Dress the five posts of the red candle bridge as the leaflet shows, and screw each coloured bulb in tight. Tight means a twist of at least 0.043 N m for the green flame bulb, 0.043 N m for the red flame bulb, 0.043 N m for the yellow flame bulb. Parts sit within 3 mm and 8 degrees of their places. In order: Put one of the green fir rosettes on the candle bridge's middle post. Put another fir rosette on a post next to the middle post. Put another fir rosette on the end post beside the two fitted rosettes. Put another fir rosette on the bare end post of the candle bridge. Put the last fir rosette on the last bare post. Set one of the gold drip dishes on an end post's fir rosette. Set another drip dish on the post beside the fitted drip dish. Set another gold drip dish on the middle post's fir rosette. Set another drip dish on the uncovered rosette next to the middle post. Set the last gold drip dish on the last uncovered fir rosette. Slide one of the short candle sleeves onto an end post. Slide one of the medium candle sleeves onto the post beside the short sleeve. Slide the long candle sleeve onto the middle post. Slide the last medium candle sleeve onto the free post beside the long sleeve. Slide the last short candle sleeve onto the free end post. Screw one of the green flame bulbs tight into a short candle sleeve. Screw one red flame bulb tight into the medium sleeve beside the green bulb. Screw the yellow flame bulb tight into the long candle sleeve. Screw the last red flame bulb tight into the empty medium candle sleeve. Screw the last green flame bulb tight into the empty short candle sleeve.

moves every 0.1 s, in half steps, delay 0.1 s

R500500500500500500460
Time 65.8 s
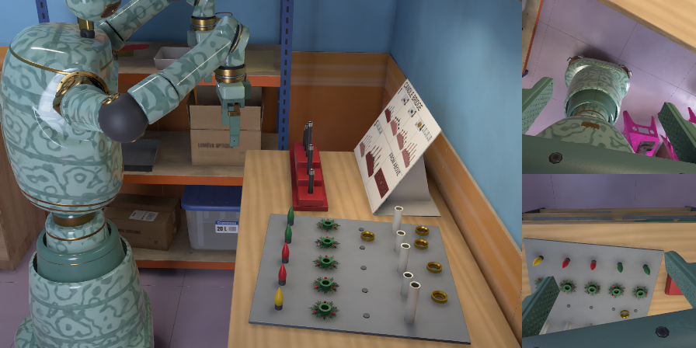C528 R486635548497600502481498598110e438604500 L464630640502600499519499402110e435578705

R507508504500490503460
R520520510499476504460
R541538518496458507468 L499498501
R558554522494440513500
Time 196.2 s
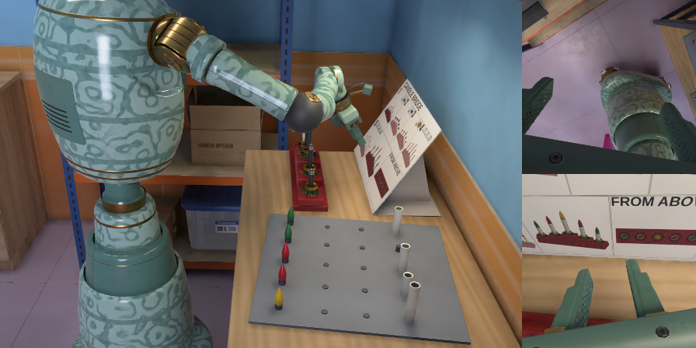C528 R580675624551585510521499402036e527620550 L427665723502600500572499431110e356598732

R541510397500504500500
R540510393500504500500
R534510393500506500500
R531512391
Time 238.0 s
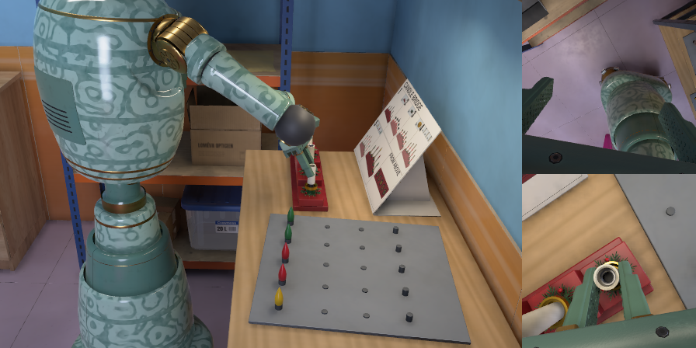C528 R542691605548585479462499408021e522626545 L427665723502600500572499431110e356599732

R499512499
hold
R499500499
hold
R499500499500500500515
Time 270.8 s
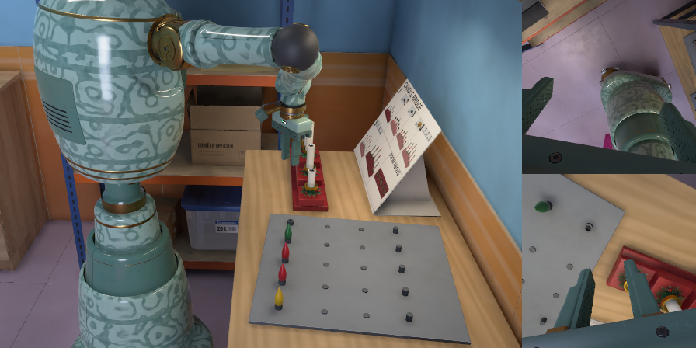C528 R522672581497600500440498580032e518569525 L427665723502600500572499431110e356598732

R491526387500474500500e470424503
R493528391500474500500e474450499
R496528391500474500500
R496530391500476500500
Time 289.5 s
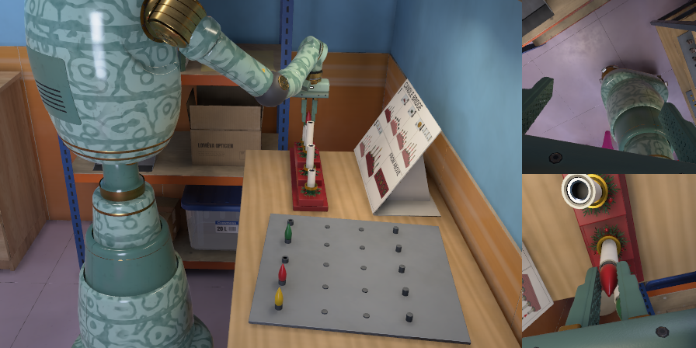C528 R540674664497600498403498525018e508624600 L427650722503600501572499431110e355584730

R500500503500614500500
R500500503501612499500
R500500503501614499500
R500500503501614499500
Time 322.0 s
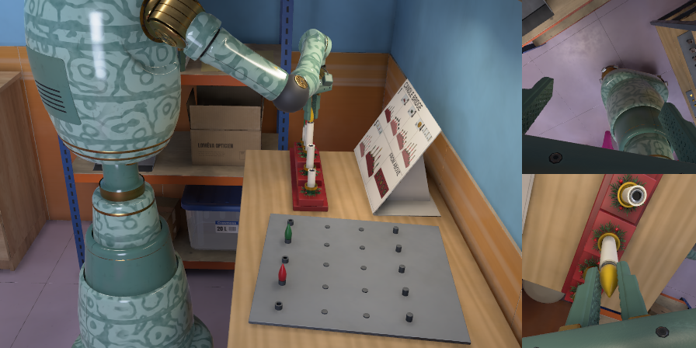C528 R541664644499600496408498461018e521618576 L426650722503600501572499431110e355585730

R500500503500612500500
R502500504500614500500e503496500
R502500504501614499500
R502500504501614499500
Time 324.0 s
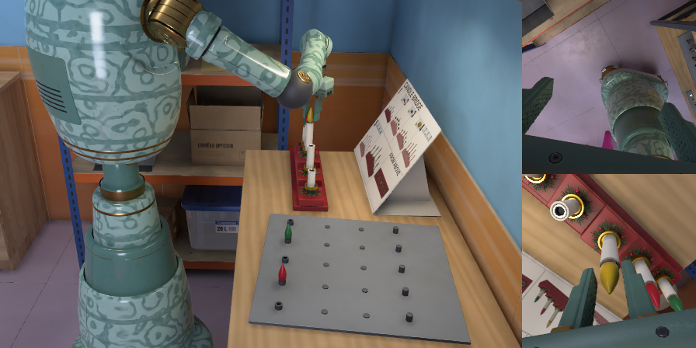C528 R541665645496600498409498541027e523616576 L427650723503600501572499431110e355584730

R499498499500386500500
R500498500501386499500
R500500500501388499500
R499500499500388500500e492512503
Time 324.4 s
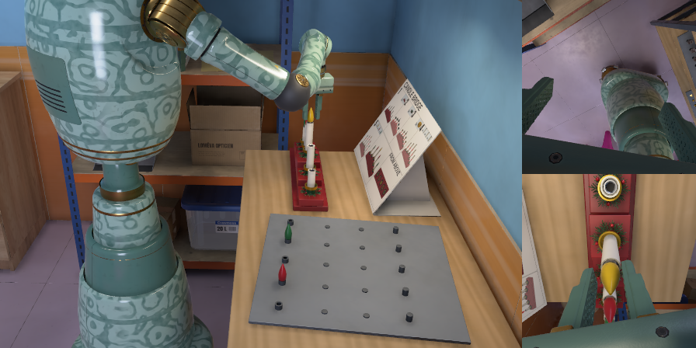C528 R541665645499600497408498460027e521618576 L427650723503600501572499431110e355584730

R500498500500386500500
R500500500500386500500
R500500500499388499500
R499500499500386500500e492510503
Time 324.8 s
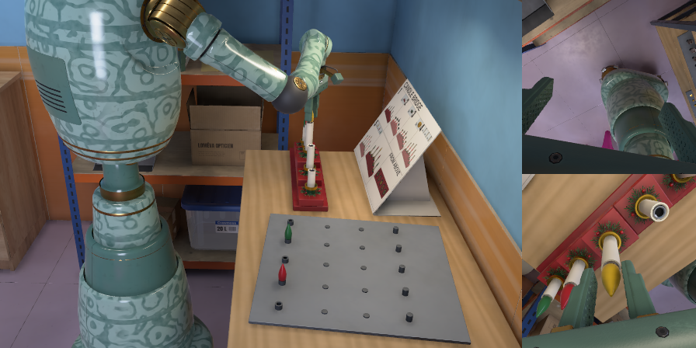C528 R541665645502600497468497405027e520619577 L427650723503600501572499431110e355584730

R500498500500386500500
R500498500501386499500
R500498500501388499500e493510502
R499500499500388500500
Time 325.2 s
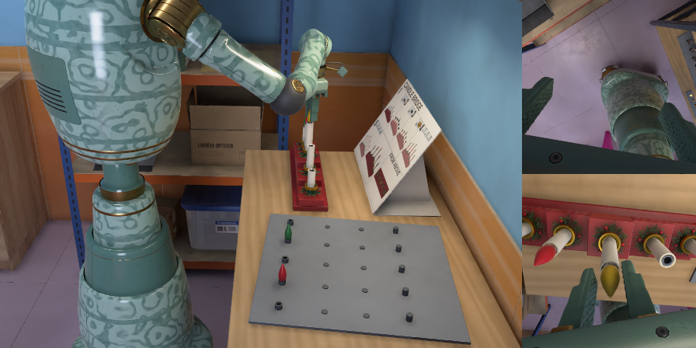C528 R542664645504600500549498413027e519621578 L427650723503600501572499431110e355584730

R499500499500386500500
R500500500500386500500e492508506
R500500500500390500500
R500500500500410500500
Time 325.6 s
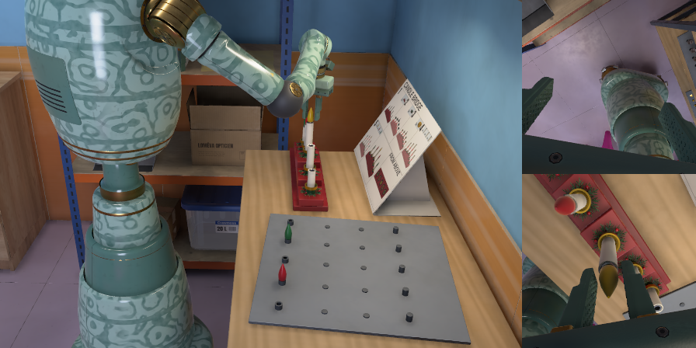C528 R542664646503600502597498477027e517623579 L427650723503600501572499431110e355584730

R499500499500432500500
R499500499500462500500
hold
R500498500
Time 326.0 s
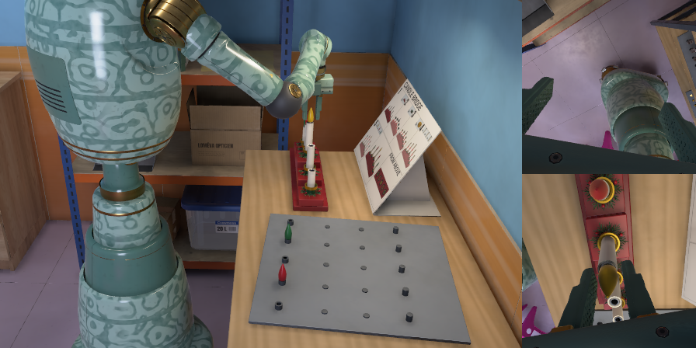C528 R541665646502600503600498509027e517623579 L427650723503600501572499431110e355584730

R500498500500500500487
hold
hold
hold
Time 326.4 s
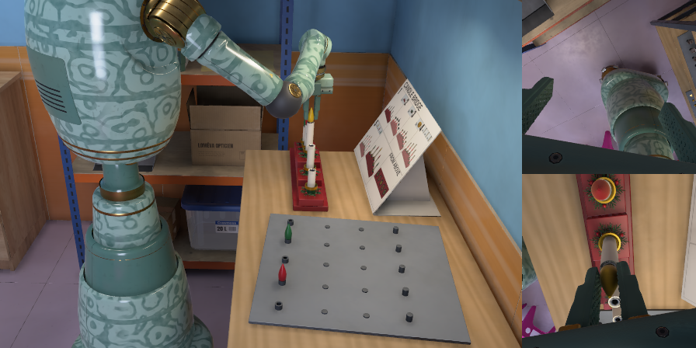C528 R541665646502600503600498509018e517623579 L426650722503600501572498431110e355584730

R501500499500502500494
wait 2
R501498499500546500500e499502501
R501498499500592500500
R501498499500612500500
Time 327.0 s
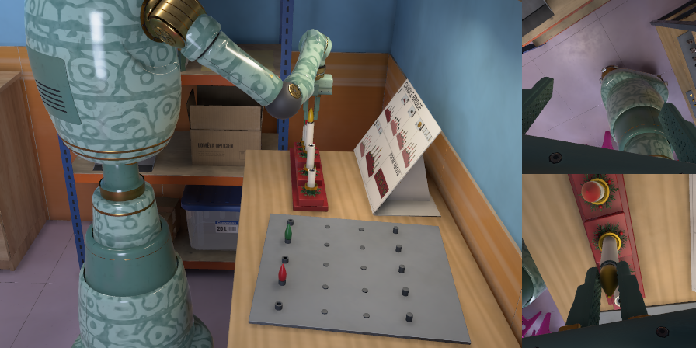C528 R541665646503600502597498476018e517623579 L427650723503600501572498431110e355584730

R501498499500614500500
R501500499500614500500e504494498
R501500499500614500500
R500500500500614500500
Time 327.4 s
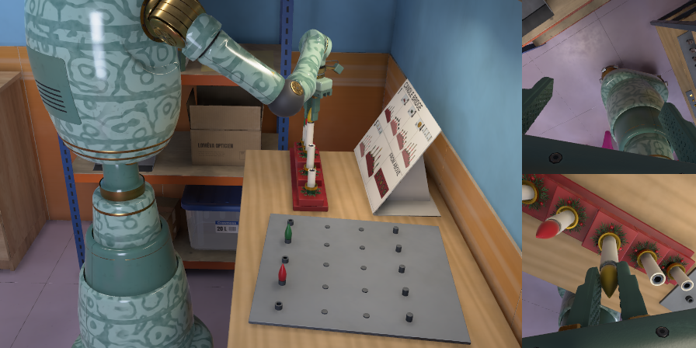C528 R542665645503600499547498412018e518621578 L427650723503600501572498431110e355584730

R500498500500614500500
R500498500500614500500e504496498
R499498501500614500500
R499498501500612500500
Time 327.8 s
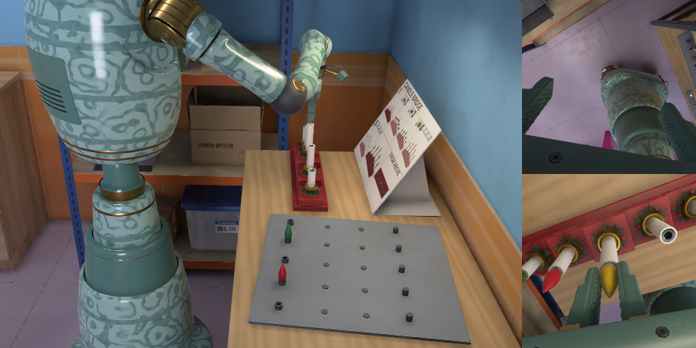C528 R541665644502600497466497406018e520620577 L427650722503600501572499431110e355584730

R499500501500614500500
R499500501500614500500e504496498
R500500503501614499500
R500500503501612499500
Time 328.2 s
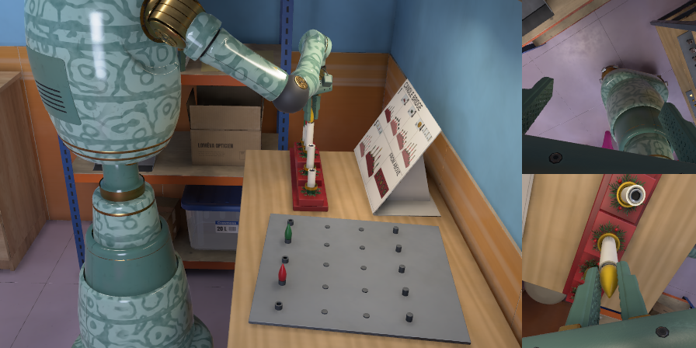C528 R541665644499600496408498462018e521618576 L426650722503600501572499431110e355585730

R500500503500612500500
R502500504500614500500e503494500
R502500504501614499500
R502500504501614499500
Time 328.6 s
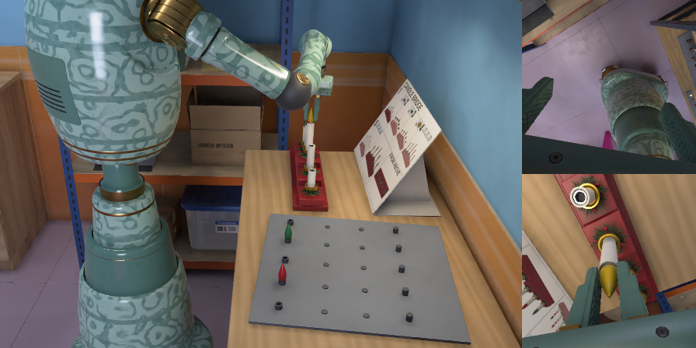C528 R540665644497600497406498533018e522617576 L426650722503600501572499431110e355585730

R502500504501614499500
R502498504501614499500e503496497
R502500504501614499500
R502500504501614499500
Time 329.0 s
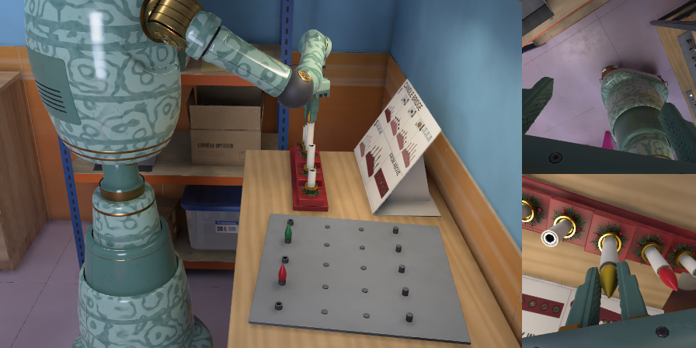C528 R540665645496600501471498596018e523615576 L427650722503600501572499431110e355585730

R503498503501610499500
R503498503501592499500
R503498503501562499514
R501498501501492499509e496506499
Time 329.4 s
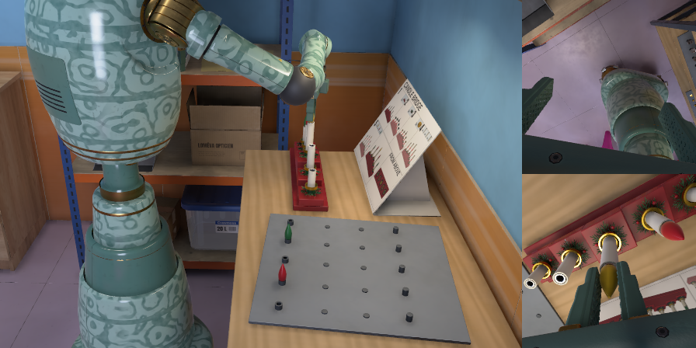C528 R541665646498600503536498593029e525613575 L427650722503600501572499431110e355585730

R500500500500426500500e492512500
R497500500501392501500
R500500500500386500500
R500500500500386500500
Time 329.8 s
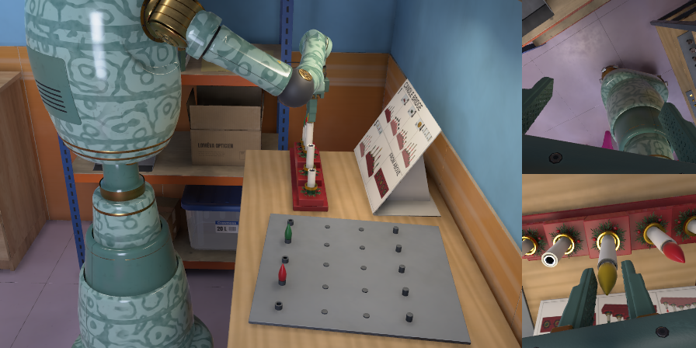C528 R540665646497600502481498598027e524614576 L427650723503600501572498431110e355584730

R500500500500386500500e493512502
R499498499500386500500
R499498499500386500500
R500498500500386500500
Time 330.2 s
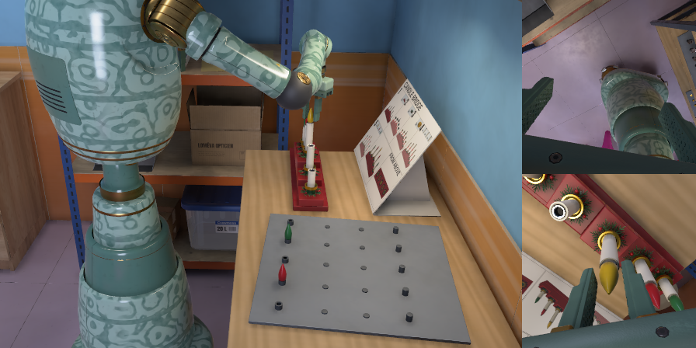C528 R540665645497600498409498542027e522616576 L427650722503600501572499431110e355585730

R500500500500386500500e492512503
R499500499500386500500
R499500499500386500500
R501498499501388499500
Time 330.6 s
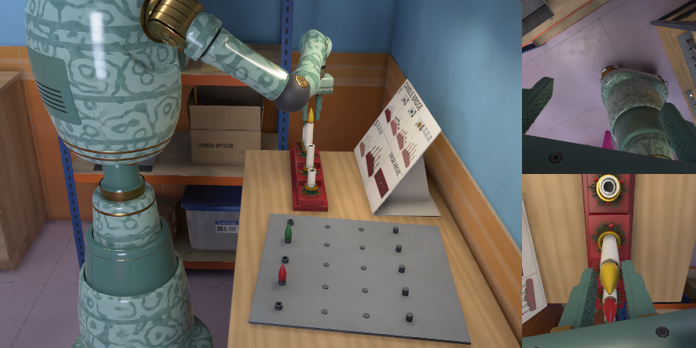C528 R541665645499600496408497461027e521618577 L427650723503600501572499431110e355585730

R500500500500388500500e492510503
R499500499500386500500
R499500499500386500500
R500498500501386499500
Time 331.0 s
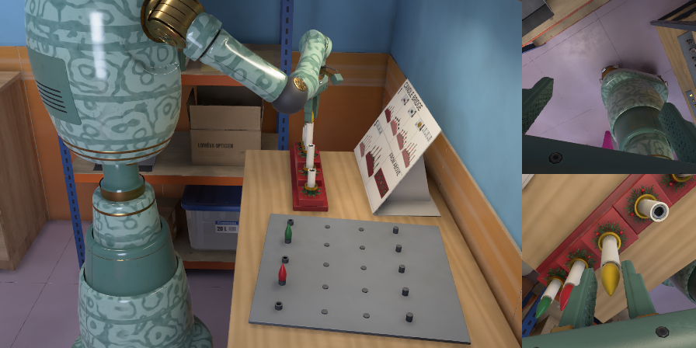C528 R541665645501600497467497405027e520620577 L427650723503600501572499431110e355585730

R500498500501386499500e490510505
R500500500500386500500
R500500500500388500500
R499500499500388500500e493510505
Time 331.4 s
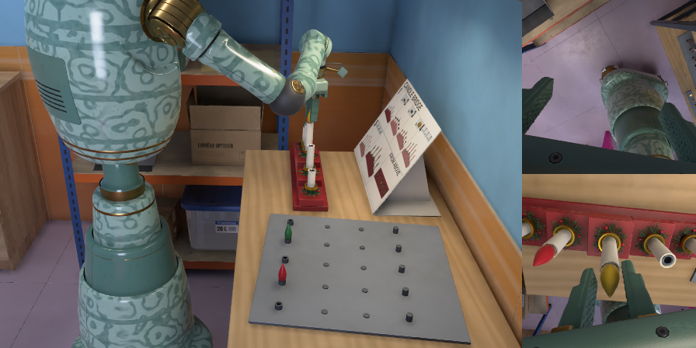C528 R542665645503600499548498412027e519621578 L427650723503600501572498431110e355584730

R499500499500386500500
R500500500500386500500
R500498500501390499500
R499498499501408499500
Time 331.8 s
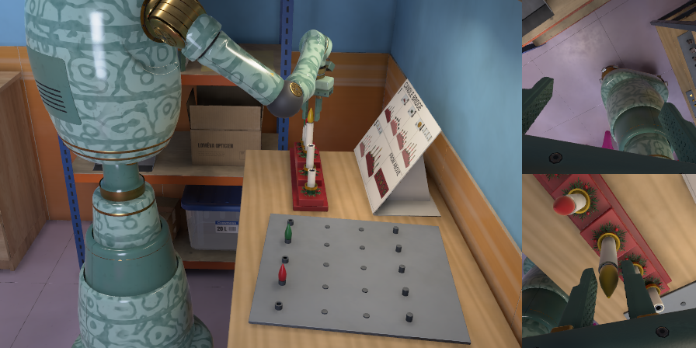C528 R542665646503600502597498476027e517623578 L427650723503600501572499431110e355584730

R499500499500432500500e493508505
R500500500500464500500
R500500500500488500500
hold
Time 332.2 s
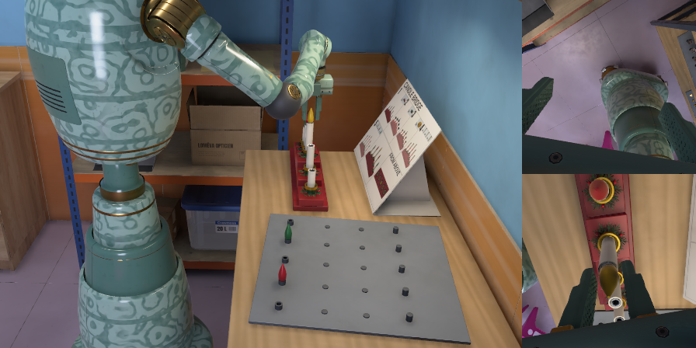C528 R541665646502600503600498508027e516624579 L427650723503600501572499431110e355585730

R499498499500500500487
hold
R500500500
hold
